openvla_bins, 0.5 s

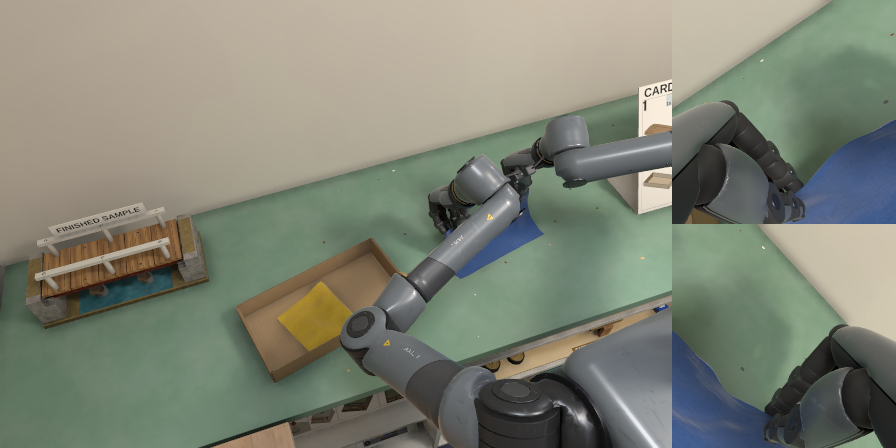R 412 -71 1229, 16 75 65, -47 -52 72, 0, tips 16 36 125, 24 50 125, 6 53 126, -13 48 121. L 260 0 1183, 17 75 64, 46 52 -72, 0, tips 16 -35 125, 24 -50 125, 6 -50 126, -13 -47 120. Camera 1027, -7 -63 -77

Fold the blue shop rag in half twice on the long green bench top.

120 124 150 117 133 125 0 128 128 128 128 128 128 128 128 128 128 128 128 120 125 150 118 132 124 0 128 128 128 128 128 128 128 128 128 128 128 128
